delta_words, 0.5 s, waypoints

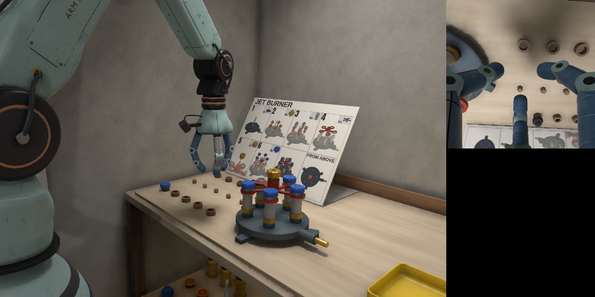R -23 243 825, 0 100 -2, -23 1 97, 43, tips 0 -30 147, 25 15 146, -26 15 147. Camera 379, 0 23 97, 100 0 0

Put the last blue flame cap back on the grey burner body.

R left 118 down 59 away 133 ccw 1 open 1t500500500i500500500m499500500
